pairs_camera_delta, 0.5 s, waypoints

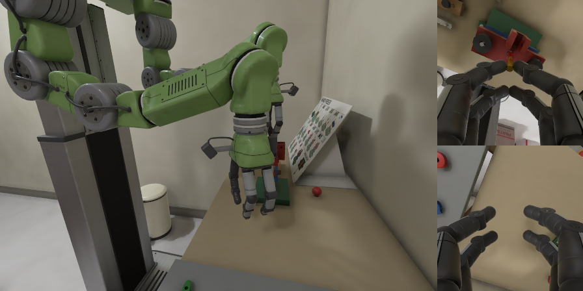R 65 117 415, 5 96 28, -24 -26 93, 33, tips 18 -25 147, 18 25 146, -18 25 147, -18 -25 147. L 144 -32 607, 5 96 29, 15 28 -95, 6, tips 18 10 147, 18 -12 146, -18 -8 145, -18 6 145. Base. Camera 345, -6 -96 -28

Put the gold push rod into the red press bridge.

R: position x=+0 y=+0 z=+0 grip=+1 thumb thumb_x=+0 thumb_y=+0 thumb_z=+0 index index_x=+0 index_y=+0 index_z=+0 middle middle_x=+0 middle_y=+0 middle_z=+0 ring ring_x=+0 ring_y=-1 ring_z=+0 | L: position x=+0 y=+5 z=+1 grip=-6 thumb thumb_x=+0 thumb_y=-4 thumb_z=-2 index index_x=+0 index_y=+6 index_z=-2 middle middle_x=+0 middle_y=+2 middle_z=-1 ring ring_x=+0 ring_y=-2 ring_z=-1 | base forward=+0 left=+0 turn_left=+0.0
